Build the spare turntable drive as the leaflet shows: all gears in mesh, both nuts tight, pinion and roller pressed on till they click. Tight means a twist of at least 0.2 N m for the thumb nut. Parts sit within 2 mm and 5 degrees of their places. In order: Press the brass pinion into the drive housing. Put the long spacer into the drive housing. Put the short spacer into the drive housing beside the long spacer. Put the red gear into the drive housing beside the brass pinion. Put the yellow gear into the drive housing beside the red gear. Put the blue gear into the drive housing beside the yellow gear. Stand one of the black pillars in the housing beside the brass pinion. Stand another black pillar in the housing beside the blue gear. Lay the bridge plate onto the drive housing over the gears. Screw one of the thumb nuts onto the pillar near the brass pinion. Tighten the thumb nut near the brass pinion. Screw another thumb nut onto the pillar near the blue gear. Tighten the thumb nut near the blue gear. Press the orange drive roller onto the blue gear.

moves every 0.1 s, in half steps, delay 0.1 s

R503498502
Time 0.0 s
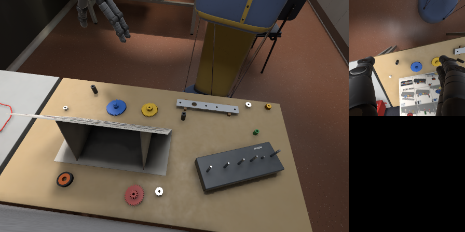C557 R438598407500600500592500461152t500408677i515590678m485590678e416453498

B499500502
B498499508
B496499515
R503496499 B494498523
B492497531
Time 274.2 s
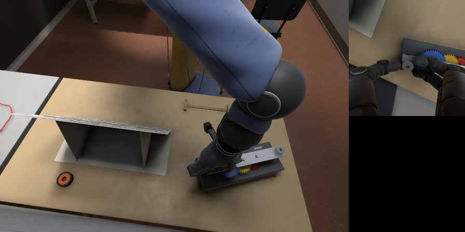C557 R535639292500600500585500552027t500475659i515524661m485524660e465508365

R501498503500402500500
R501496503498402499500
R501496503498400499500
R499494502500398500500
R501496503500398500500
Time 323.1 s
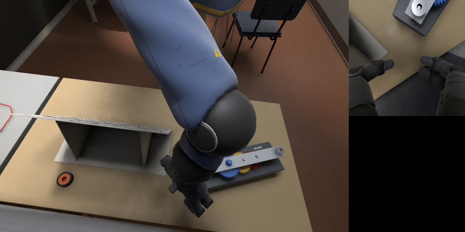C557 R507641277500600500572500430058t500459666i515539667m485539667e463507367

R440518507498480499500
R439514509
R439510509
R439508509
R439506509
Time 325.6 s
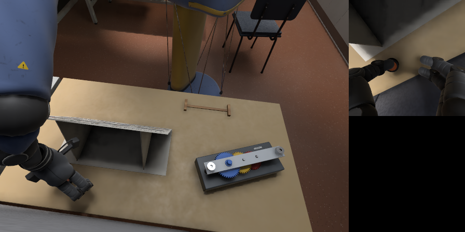C557 R422650285501600500576499434058t500459666i515539667m485539667e452498379

R449512505
R458516505
R465516505
R472512504
R482510503
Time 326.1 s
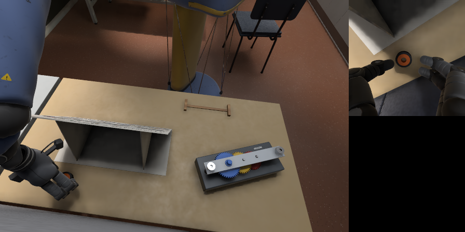C557 R412654286501600500576499434058t500459666i515539667m485539667e451504378

R489506503
hold
hold
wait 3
R502498501
hold
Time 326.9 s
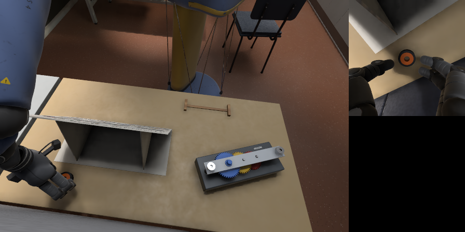C557 R411655286500600500575499434058t500459666i515539667m485539667e451505377

hold
hold
R501500503t500502497i500498497m500498497
R501504505t500503499i500498500m500498500
R501510505t500502498i500498497m500498497
R500512504t500502500i500499500m500499500
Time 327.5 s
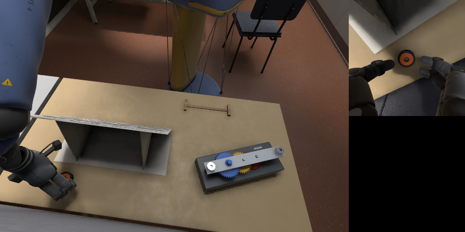C557 R411657286500600500575500434054t500461665i515538666m485538666e451506377

R500512504t500504499i500497499m500496499
R501512505t500500499i500500499m500500499
R501512505t500499500i500499499m500499499
R502512504t500498499i500501499m500502499
R501510503501500503500
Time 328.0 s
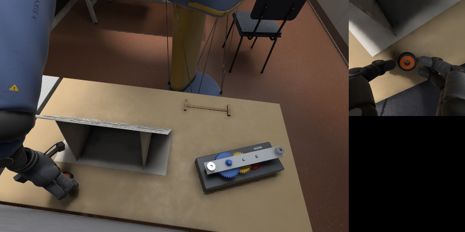C557 R411661286500600500575499434051t500462663i515536665m485536664e450509376

R501508503
R501502503500500500500t500499500i500501500
hold
R499496502
hold
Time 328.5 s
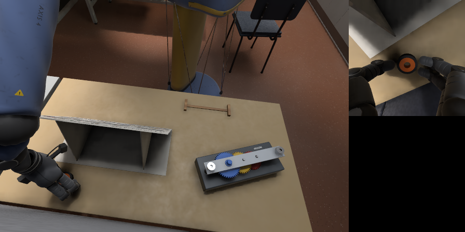C557 R411663286500600500576500434051t500462661i515536663m485536662e451510376

Rt500502497i500498496m500497496
Rt500502500i500499500m500498500
R499498502t500505498i500496499m500496499
R499502502t500501499i500499500m500500499
R501504503t500502500i500497498m500497498
R502504501t500505500i500495498m500495498
R502504501t500499500i500501498m500501499
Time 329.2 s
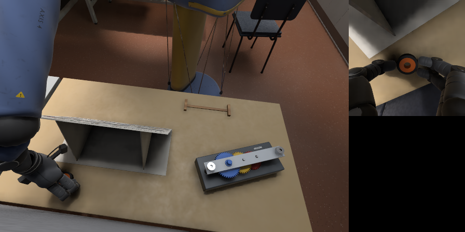C557 R411664286500600500576500434044t500466661i515533662m485533661e451511375

R501504503t500500498i500500498m500500498
R501502503t500496498i500503499m500503499
R501502503t500498498
hold
R501500503
